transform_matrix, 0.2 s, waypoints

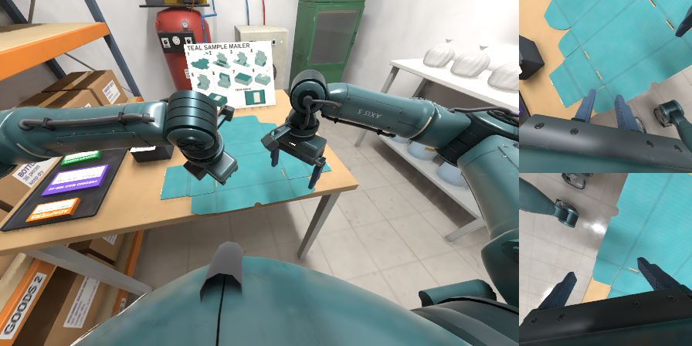R 415 -149 99, 0 0 -100, 78 63 0, 110. L 417 51 127, 44 4 -90, -63 -71 -33, 35. Base. Camera 109 -12 433, 68 -11 -72, -15 -99 0
right matrix: -0.629 0.778 -0.004 0.415 0.778 0.629 -0.001 -0.149 0.002 -0.004 -1.000 0.099; gripper: 0.110
left matrix: 0.646 -0.625 0.439 0.417 -0.708 -0.706 0.036 0.051 0.287 -0.334 -0.898 0.127; gripper: 0.035
base: 0.000 0.000 0.000

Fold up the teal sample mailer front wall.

right matrix: -0.414 0.910 0.004 0.426 0.910 0.414 -0.002 -0.138 -0.004 0.003 -1.000 0.084
left matrix: 0.464 -0.697 0.546 0.405 -0.846 -0.531 0.041 0.025 0.262 -0.481 -0.837 0.109
